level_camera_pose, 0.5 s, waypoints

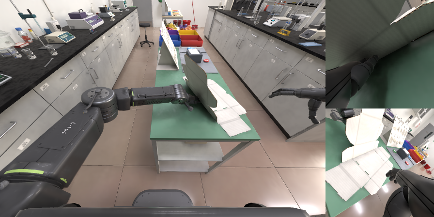R 476 310 270, 0 100 -1, -42 1 91, 81, tips 13 -31 89, 18 110 89, 3 111 91, -11 111 88, -26 105 71. L 151 479 434, 7 100 7, -71 10 -69, 25, tips 46 -87 63, 22 -120 82, 4 -129 85, -15 -119 85, -33 -103 71. Base. Head 0 48. Camera 1272, 0 75 67, 100 0 0
R619577317500600499458501591081t500500500i500500500m500500500r500500500l500500500 L538620359507600507429510431025t500500500i500500500m500500500r500500500l500500500 B500500500 E500500

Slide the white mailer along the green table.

Ri500500501m499500500r500500499l500501499 L550620358507599508429510431025t501500500i500500499m500499499r500499498
